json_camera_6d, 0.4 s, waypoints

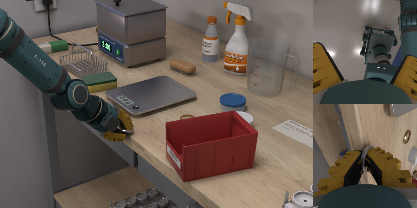R -84 66 1289, 57 44 69, 58 -82 5, 0. L -306 -251 1166, 0 89 45, 57 37 -73, 87. Camera 1551, 0 -89 -45
{"right": {"position": [-0.084, 0.066, 1.289], "rotation": [-0.582, -0.371, 0.724, 0.576, -0.816, 0.045], "gripper": 0.000}, "left": {"position": [-0.306, -0.251, 1.166], "rotation": [0.822, -0.254, 0.509, 0.569, 0.373, -0.733], "gripper": 0.087}}

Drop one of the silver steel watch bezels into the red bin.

{"right": {"position": [-0.058, 0.021, 1.286], "rotation": [-0.582, -0.371, 0.723, 0.576, -0.816, 0.045], "gripper": 0.000}, "left": {"position": [-0.306, -0.251, 1.165], "rotation": [0.822, -0.254, 0.509, 0.569, 0.373, -0.733], "gripper": 0.087}}
